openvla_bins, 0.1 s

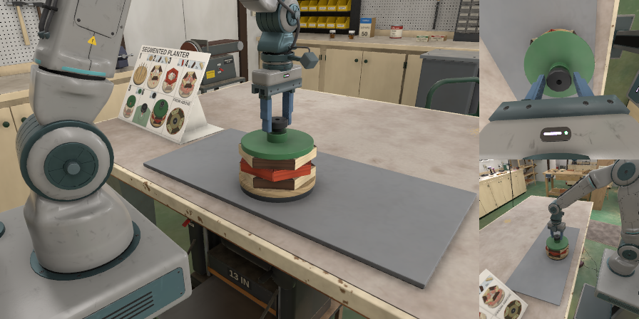R 83 -82 810, 3 91 41, -72 30 -62, 57. Base. Camera 426, -4 -91 -41

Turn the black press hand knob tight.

128 128 128 128 126 127 93 128 128 128
